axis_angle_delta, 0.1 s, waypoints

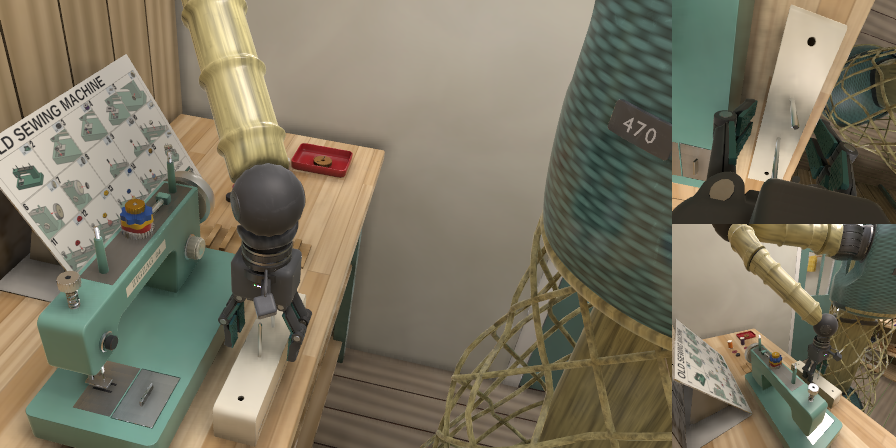R 410 -280 75, 0 0 -100, -77 64 0, 77. Base. Camera 634 264 694, -41 -70 -58, -89 45 9

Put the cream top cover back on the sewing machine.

position: 0.0 0.0 -0.1; rotation: 0.43 -0.80 0.42 0.1
base: 0.0 0.0 0.0
